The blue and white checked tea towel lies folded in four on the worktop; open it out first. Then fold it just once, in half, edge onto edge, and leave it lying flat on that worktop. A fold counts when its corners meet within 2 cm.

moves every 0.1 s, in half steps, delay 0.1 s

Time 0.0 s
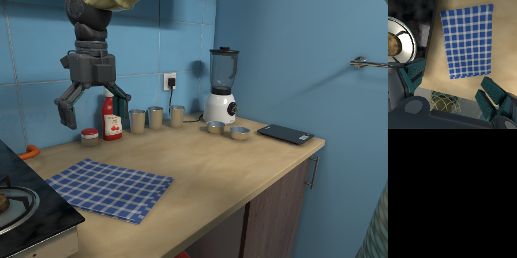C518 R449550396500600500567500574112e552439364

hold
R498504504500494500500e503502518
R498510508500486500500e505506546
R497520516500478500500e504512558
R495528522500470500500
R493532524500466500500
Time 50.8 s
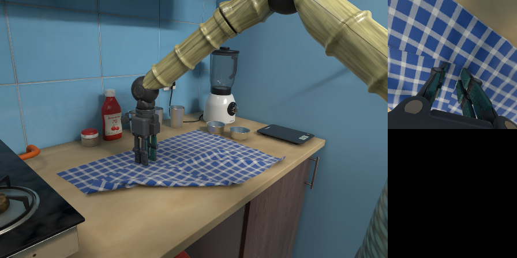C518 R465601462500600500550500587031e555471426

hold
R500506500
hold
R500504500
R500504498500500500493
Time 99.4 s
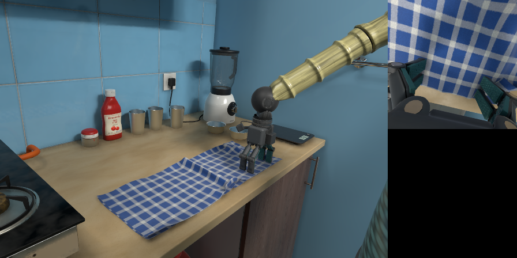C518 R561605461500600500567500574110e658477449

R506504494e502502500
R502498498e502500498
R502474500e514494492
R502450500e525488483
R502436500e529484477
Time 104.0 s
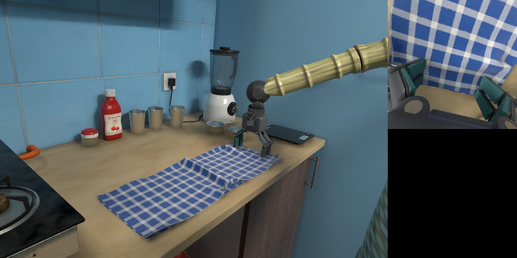C518 R562605493500600500426500568110e667499457

R500502500
R502504504
R506504508500502500500
R512504512
R515504516500502500500
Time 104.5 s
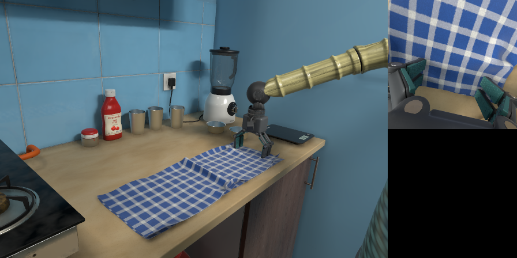C518 R564605495500600500427500568110e667499457

R517502517500504500500
R517504517
R512504514500502500500
R508502510500502500500
hold
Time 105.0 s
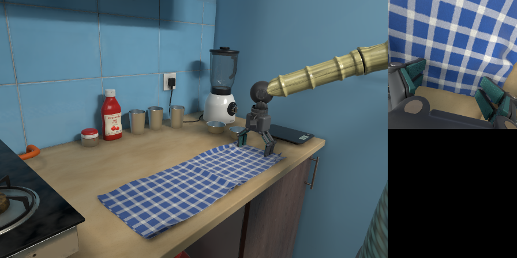C518 R567605498500600500428500570110e669501457

hold
hold
R500498500
R500494500500498500500
R502490498500496500500
R510488492500496500500
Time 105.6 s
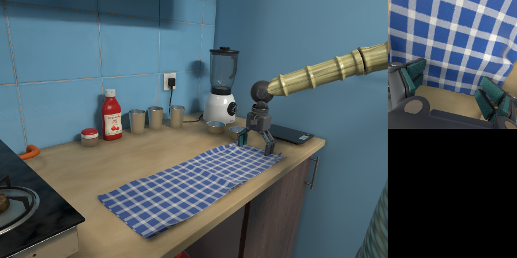C518 R567605499500600500428500569110e670501457

R521488483500496500500
R529492477
R533498475
R529506475e540526491
R521512481
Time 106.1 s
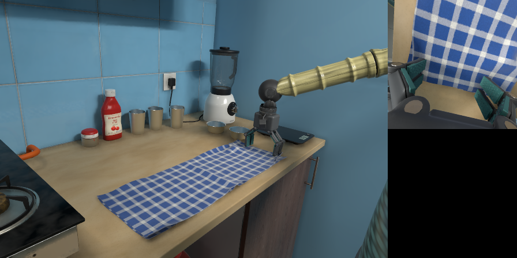C518 R574603494500600500426500568110e679503454

R514512488
R508508492
R504504494
R502502496
hold
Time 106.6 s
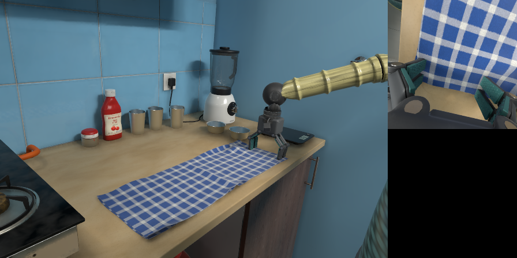C518 R577605492500600500426500568110e683507453

hold
hold
R500504498
hold
hold
R500506500
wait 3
R500476498
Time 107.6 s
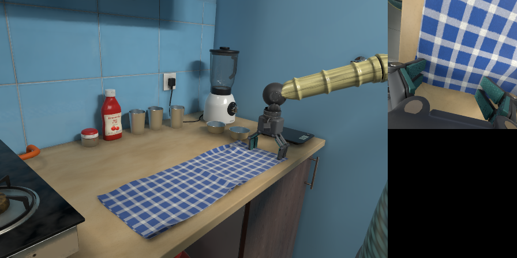C518 R577605492500600500426500568110e683507453

R498448496
R492422490e510482488
R488414486e506478488
R490442490e502482492
Re498490498
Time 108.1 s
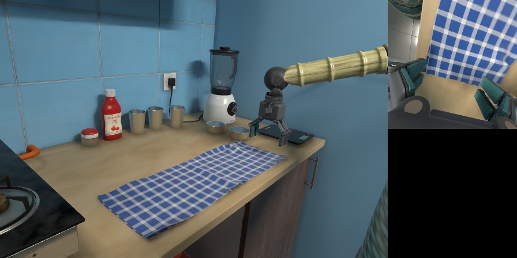C518 R575589490500600501426499568110e685503450

R500500500
R500500500498500500500
hold
hold
R504476504
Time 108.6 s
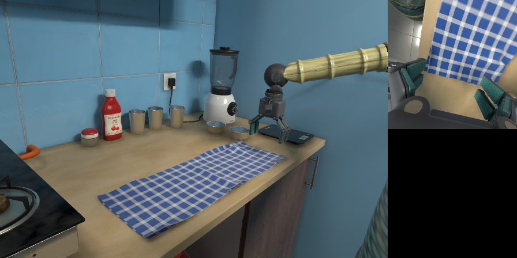C518 R575589490500600500426500568110e685502450

R510448510
R517420519e522510491
R523408529e530546499
R536416547e528568507
R546428563e520570511
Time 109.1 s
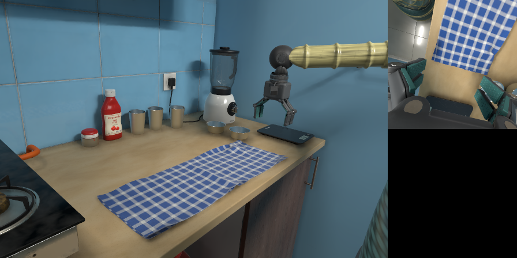C518 R581569497499600500426500568110e692510449

R548434570e510558512
R548438568e502534508
R538450555e498510504
R525464537
R511482518
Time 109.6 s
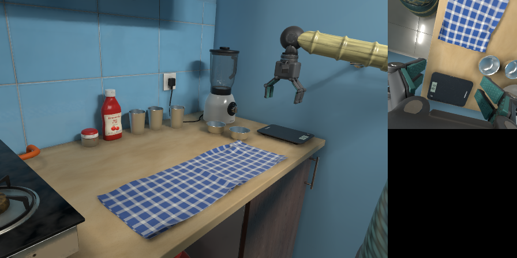C518 R592556512499600499426500568110e693518450

hold
R498498496
hold
hold
hold
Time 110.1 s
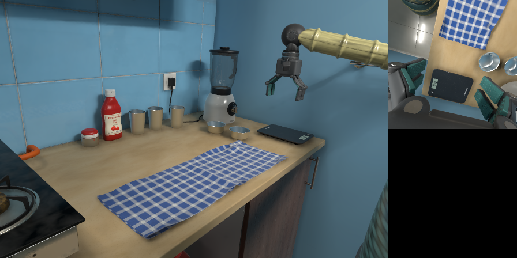C518 R593554514500600500426500568110e693517450

hold
R498500500
hold
hold
hold
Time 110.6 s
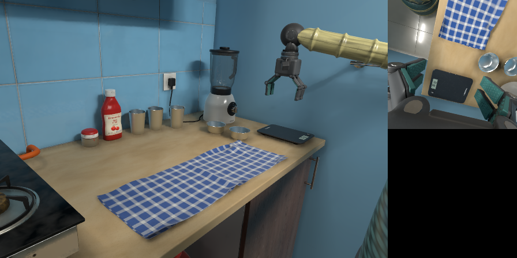C518 R592554514500600500426500568110e693517451

hold
hold
R498498496
hold
hold
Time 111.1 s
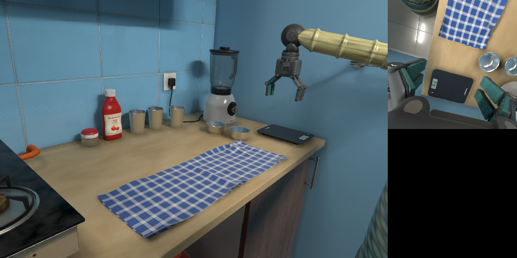C518 R593554514500600500427500568110e693517451

hold
hold
hold
hold
hold
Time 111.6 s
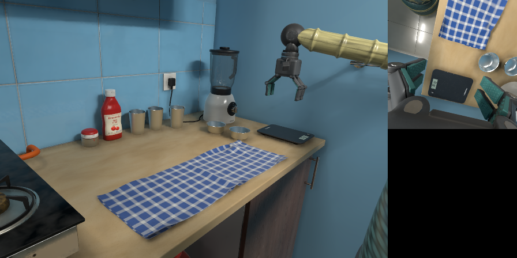C518 R592554513500600500426500568110e693517451

hold
hold
hold
hold
hold
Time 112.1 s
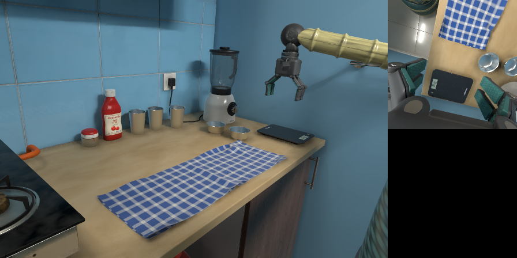C518 R592554514500600500427500568110e693517451

done
